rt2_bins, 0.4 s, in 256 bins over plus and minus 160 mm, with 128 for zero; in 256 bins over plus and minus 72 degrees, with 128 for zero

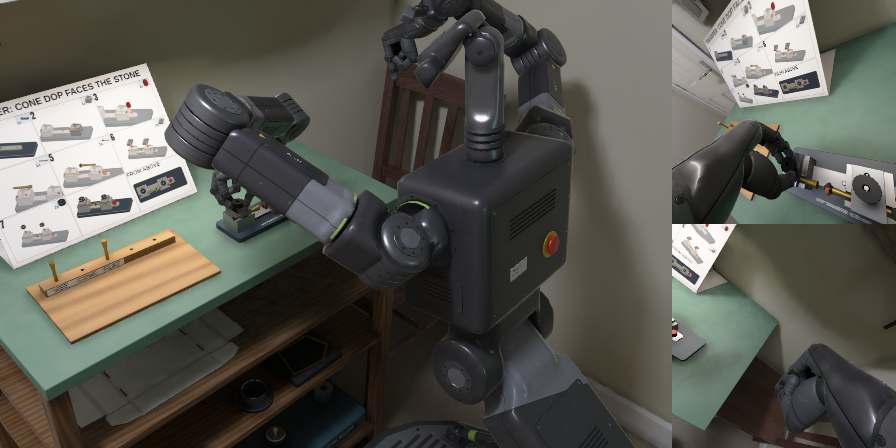R 431 -235 253, 0 0 -100, 100 0 0, 0, tips 22 44 80, 18 48 125, 6 44 75, -10 40 66, -22 38 59. L 502 167 74, 0 0 -100, -77 -64 0, 17, tips 15 -29 124, 24 -62 126, 6 -61 125, -10 -41 57, -21 -41 52. Camera -457 897 810, 57 -61 -55, -72 -69 2

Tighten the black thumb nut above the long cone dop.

0 128 129 128 128 128 128 255 128 128 128 128 128 128 128 128 128 128 128 128 128 128 128 127 128 128 127 128 54 249 128 128 128 128 128 128 128 128 128 128 127 127 128 128 128
